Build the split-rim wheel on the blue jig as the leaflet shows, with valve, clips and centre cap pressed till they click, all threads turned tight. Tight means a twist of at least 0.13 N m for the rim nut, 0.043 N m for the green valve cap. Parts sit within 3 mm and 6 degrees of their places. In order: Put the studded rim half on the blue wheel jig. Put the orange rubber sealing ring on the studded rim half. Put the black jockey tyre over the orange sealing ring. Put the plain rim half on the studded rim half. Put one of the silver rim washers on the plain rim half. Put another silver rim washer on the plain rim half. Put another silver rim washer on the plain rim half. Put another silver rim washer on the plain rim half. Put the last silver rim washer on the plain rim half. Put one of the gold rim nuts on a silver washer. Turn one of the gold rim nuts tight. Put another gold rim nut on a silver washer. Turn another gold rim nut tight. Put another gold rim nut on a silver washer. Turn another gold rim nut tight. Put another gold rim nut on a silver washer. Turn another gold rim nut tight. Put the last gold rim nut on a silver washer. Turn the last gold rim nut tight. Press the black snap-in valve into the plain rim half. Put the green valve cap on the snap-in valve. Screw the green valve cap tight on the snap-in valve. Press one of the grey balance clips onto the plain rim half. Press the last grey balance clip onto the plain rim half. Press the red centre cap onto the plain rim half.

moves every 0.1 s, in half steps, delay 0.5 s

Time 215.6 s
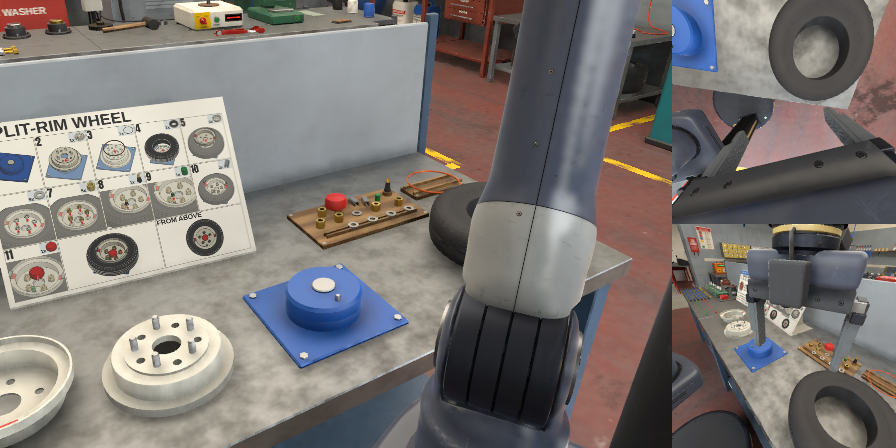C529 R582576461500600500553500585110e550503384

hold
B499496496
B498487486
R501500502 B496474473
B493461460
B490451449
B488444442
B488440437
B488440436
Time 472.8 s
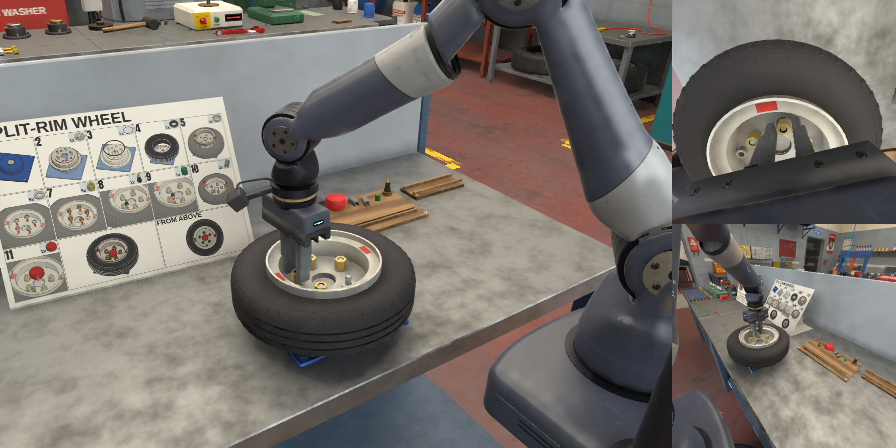C529 R484626438500600500428500569023e548516418

R503498500501430502500
R500498500
hold
hold
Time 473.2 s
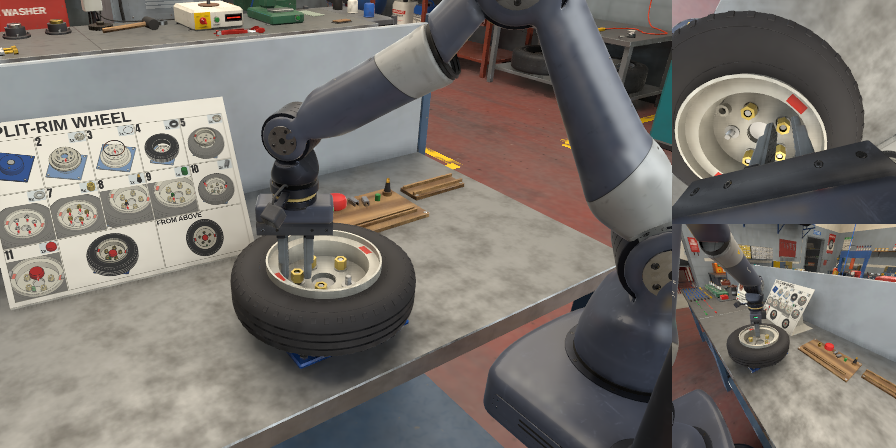C529 R484626439500600500401500486023e548516418

R500498500500500500493
hold
hold
R498498501500552500500
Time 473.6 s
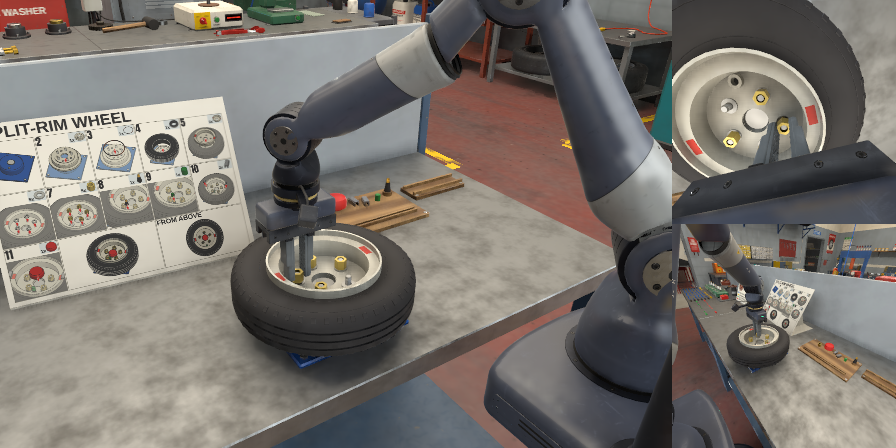C529 R485626439500600500415500447016e548515418

R498498501500602500500
R498498501501620502500
R498498501501620502500
R498498501501620502500
R498498501501622502500
R498500501501622502500
R500500500500622500500
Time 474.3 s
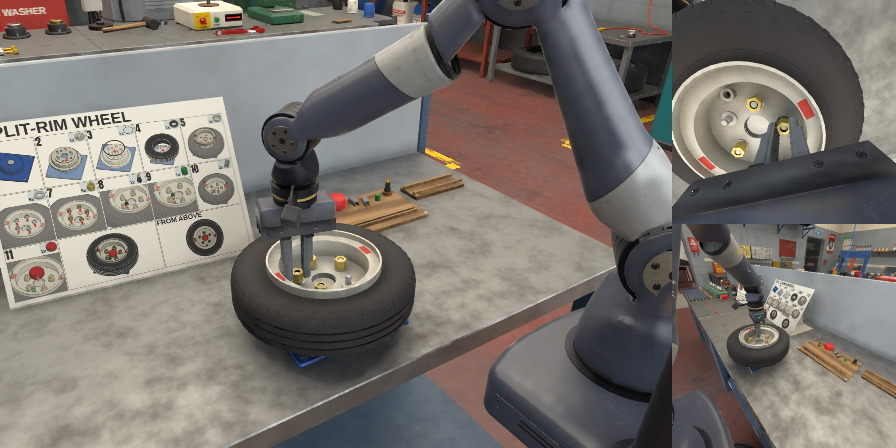C529 R485626438500600500402500480016e547516418

R500498500500622500500
R500498500501622502500
R500498500501624502500
R500498500501622502500
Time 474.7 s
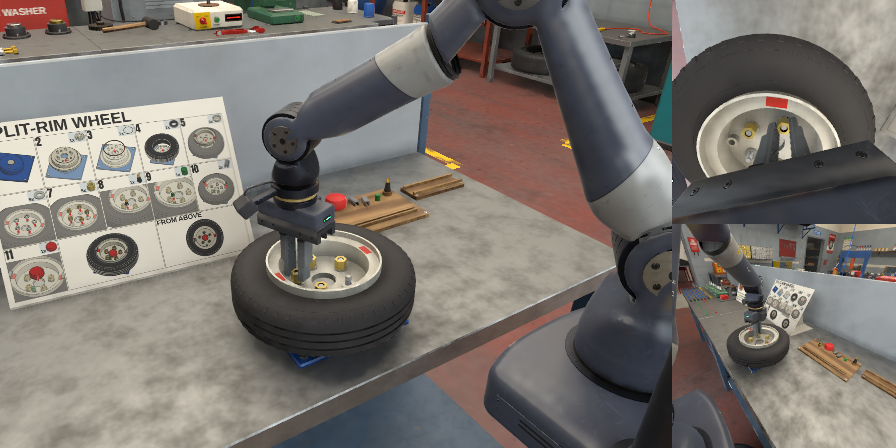C529 R484626438500600500423500564016e548516418

R500498500498620501500
R502498499498622501500
R502498499500622500500
R502498499500620500500
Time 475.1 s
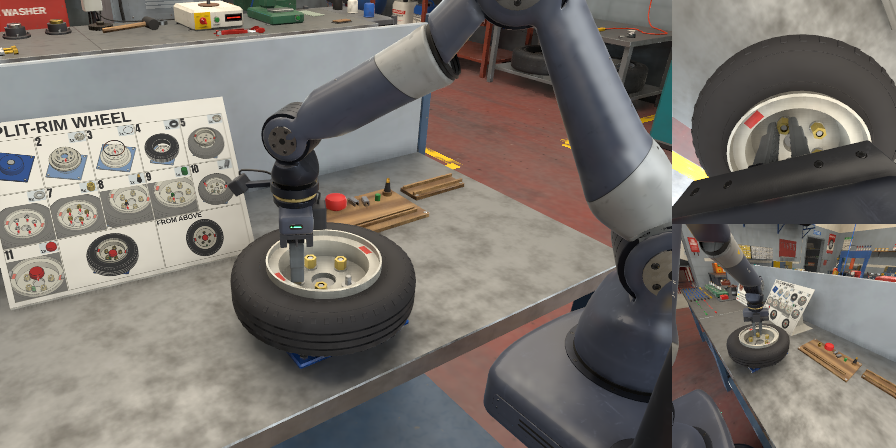C529 R484626439501600500502500600016e548516418

R499498498500620500500
R499498498500620500500
R499498498501622502500
R499498498501620502500
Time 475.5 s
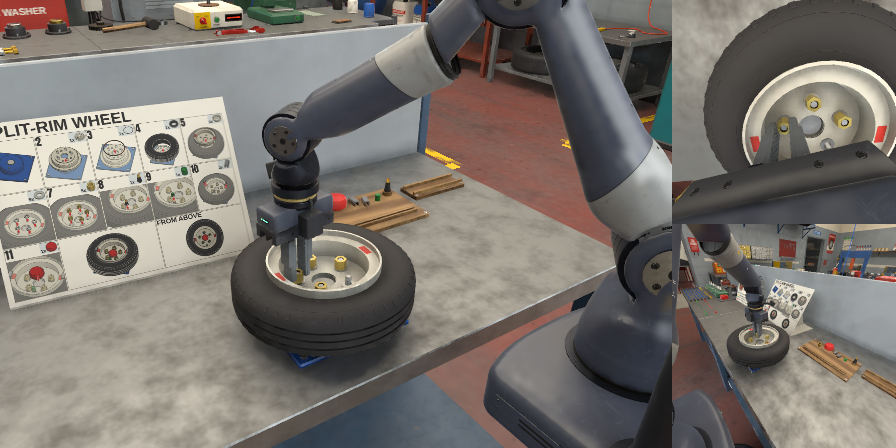C529 R484626439501600500580500560016e548516418

R499498498501620502500
R499498498500620500500
R499498498498618501500
R497498500500612503515
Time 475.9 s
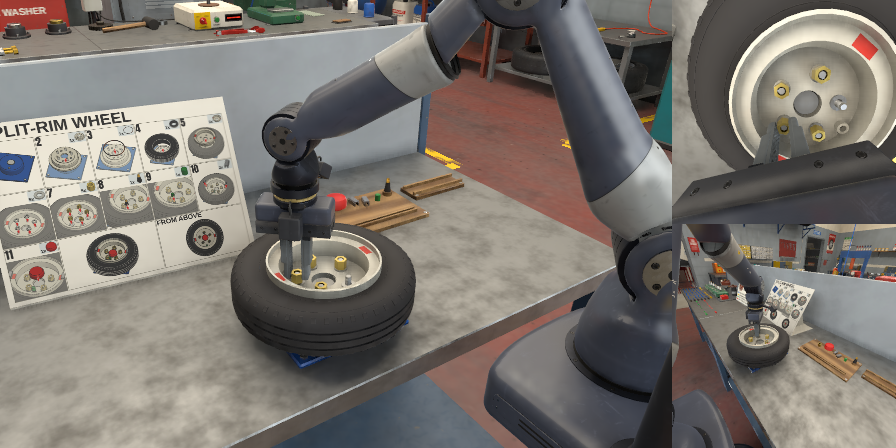C529 R484626439501600499597499474016e547516418

R497498500501570502507
hold
hold
R504498502498492501500
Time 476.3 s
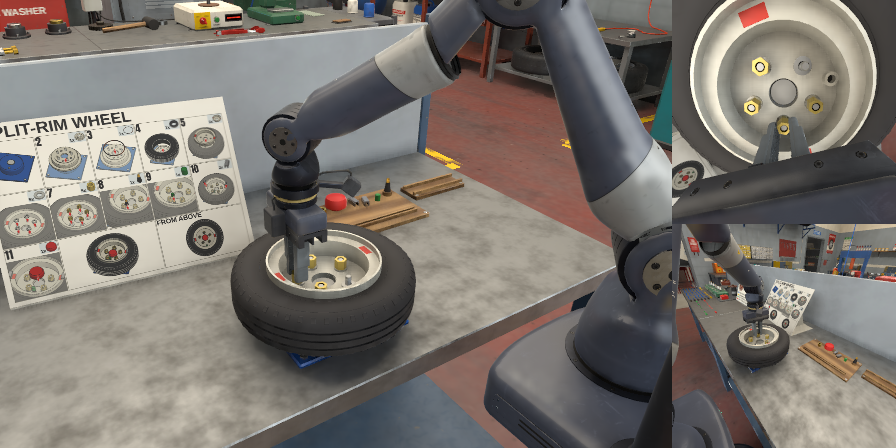C529 R485627439501600500529499404016e547516418

R504498502498450501500
R503498500500406500500
R503498500500386500500
R503500500500382500500
